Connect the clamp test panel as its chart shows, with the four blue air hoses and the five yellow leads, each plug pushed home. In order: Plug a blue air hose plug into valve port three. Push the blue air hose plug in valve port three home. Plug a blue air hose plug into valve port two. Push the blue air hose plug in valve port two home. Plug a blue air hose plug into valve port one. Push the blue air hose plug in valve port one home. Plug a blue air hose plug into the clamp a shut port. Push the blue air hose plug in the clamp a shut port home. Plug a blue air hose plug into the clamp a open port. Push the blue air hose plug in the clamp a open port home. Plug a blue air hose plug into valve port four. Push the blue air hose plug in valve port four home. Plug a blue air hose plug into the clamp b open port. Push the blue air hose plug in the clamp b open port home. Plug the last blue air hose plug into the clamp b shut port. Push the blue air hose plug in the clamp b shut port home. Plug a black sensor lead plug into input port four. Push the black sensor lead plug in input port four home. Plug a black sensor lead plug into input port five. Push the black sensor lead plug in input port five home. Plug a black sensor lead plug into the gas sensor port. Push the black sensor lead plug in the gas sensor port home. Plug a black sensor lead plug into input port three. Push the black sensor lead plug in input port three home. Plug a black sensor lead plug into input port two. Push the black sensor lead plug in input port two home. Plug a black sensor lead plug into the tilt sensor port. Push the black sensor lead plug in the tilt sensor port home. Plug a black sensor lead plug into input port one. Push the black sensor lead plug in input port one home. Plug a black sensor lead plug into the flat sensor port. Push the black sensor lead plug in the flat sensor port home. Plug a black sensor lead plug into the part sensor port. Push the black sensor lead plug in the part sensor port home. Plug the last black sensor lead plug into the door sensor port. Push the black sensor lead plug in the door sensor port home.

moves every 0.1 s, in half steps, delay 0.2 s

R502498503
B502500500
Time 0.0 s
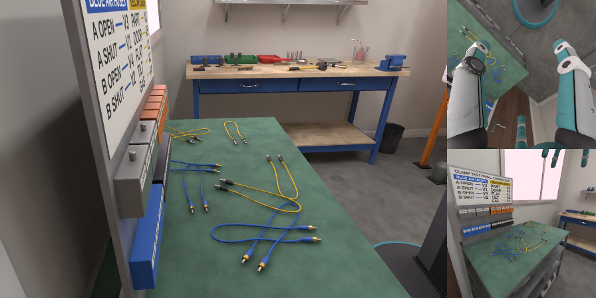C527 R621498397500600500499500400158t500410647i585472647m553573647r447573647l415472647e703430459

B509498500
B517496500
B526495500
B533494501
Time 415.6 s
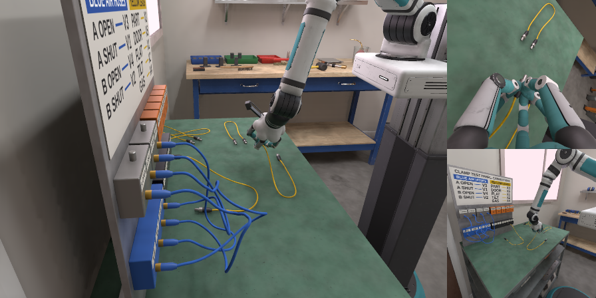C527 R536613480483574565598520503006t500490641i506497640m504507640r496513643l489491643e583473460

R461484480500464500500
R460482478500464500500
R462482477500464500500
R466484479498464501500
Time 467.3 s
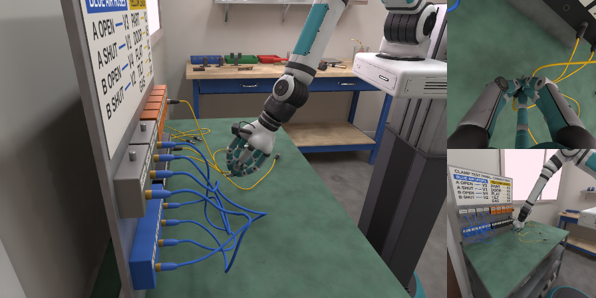C527 R513609422448585499524516596010t500488647i513496647m507510646r494513648l487493648e590468454

R512544470498480517500r497474488l513523488
R507550474497480515500r497474487l513523487
R504550482497482515500r497473487l514524487
R498544491497488510500r497473486l514524486
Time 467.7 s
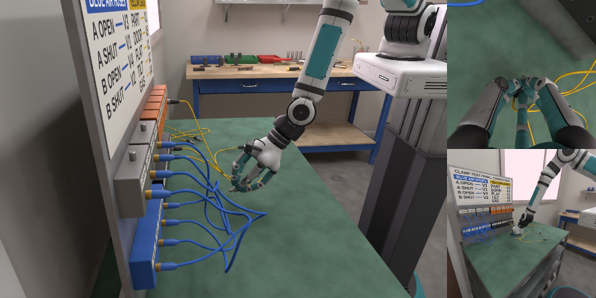C527 R516617415440579491510519598010t500488647i513496647m507510646r494513647l487493648e588476448

R496536498498494504500r497472486l514525486
R494526499500498503500l515525485
R497520500r497471485l515526485
R500512500r497470485
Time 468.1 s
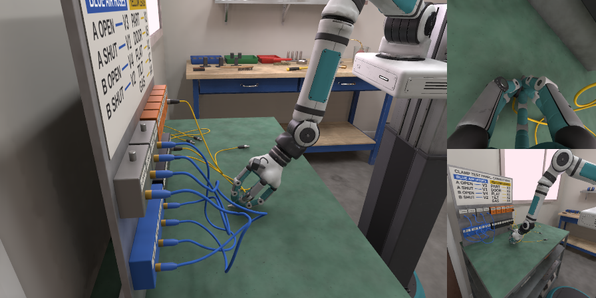C527 R515628412435575484499521598010t500488647i513496647m507510646r494513648l487493648e585486445

Rr496470484l515527484
Rr496469484l515527484
Rl515528484
Rr496468484
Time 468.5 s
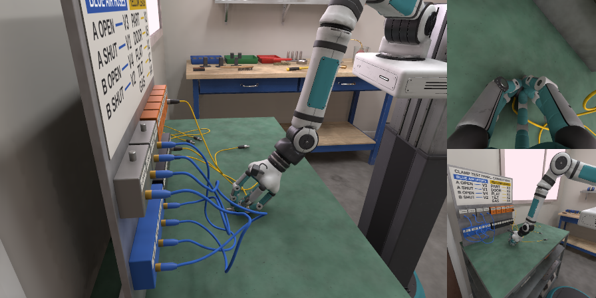C527 R515630411435574484499521598010t500488647i513496647m508510646r494513647l487493647e584489444

Rr495468483l516529483
hold
Rr495467482l516530482
Rt500498499i500500499m500501500r494467482l515530482
Rt500495500i503499500m502504501r491470483l511529483
R501498502t500492500i507498499m504507500r488473483l507528483
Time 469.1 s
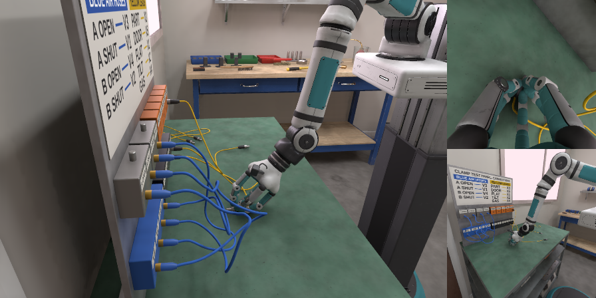C527 R515630411435574484499521598010t500488647i513496647m508510646r494513647l488493647e584489444

R501494502t500489500i509497500m506509500r485477484l502527484
R501488502t500489500i511496500m507510500r482481485l497526485
R502484503t500488500i512496500m507510500r481484487l494524487
R502480503t500490500i511496500m507509500r482486488l493522488
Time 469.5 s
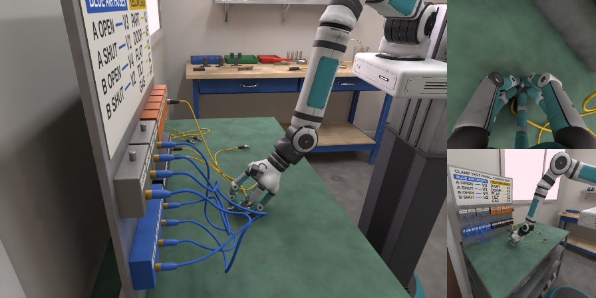C527 R514630411435574484499521598024t500479646i519494646m512516646r489515645l482494645e584489445

Rt500493500r485485490l496520490
Rr490485491l500518491
Rr494484493l504517493
R503500500r498484495l506515495
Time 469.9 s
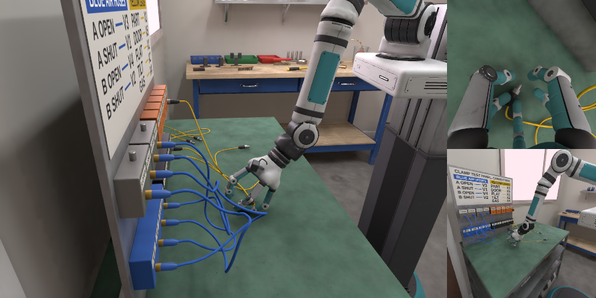C527 R515627411435574484499521598050t500468646i530490646m519526646r472521642l466498642e585486445

Rr500484496l508514496
R503500500r501485497l508513497
Rr501485497l508512497
Rr502486498l508511498
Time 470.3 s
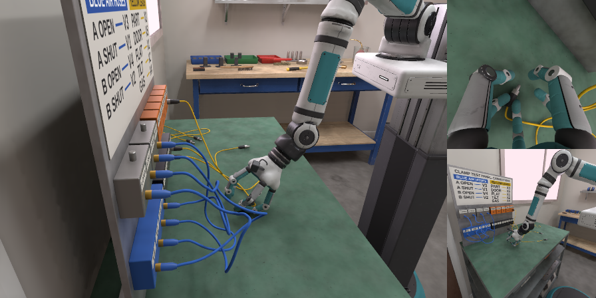C527 R515628411435574484499520598052t500467646i531489646m520527646r471521643l465499643e585486445

Rr502487498l508510498
Rr502488498l508509498
Rr502489498l507509498
R500500503r502490498l506508498
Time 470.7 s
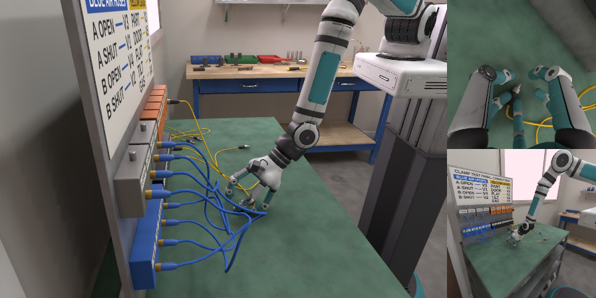C527 R515628411435574484499520598050t500467646i531489646m520527646r474521645l468498645e585486445

Rr501491498l505507499
Rr501492498l504506499
Rr501494498l503505499
Rr501495498l502504498
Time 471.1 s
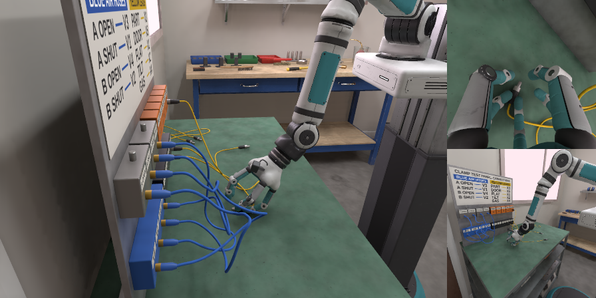C527 R515628411435574484499520598048t500467646i531489646m520527646r478520646l471498646e585486445

Rr499495498l501503498
Rr499496498l501501499
Rr498497499l499503499
Rr498498499l499502500
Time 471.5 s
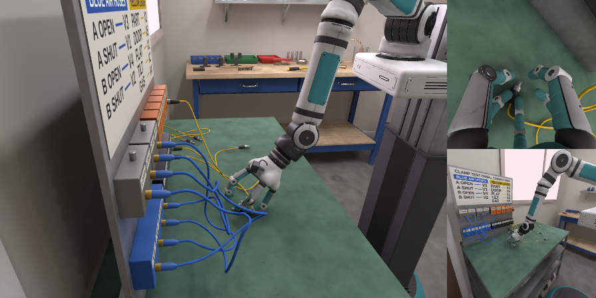C527 R515628411435574484499520598047t500467646i531489646m520527646r479520646l471497646e585486445

R501492502r498499500l498501500
R501486502r498500500
R505482503r499501500l499500500
R511482504r502503500l499499500
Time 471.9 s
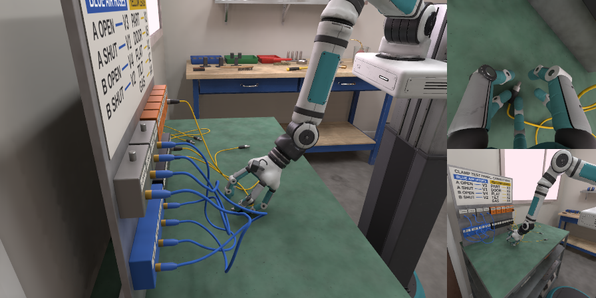C527 R515627411435574484499520598048t500467646i531489646m520527646r478520646l469496646e585486445

R514486505r502504500
R514492505r503505501l500495500
R510494503r502504501l500495500
R506496501
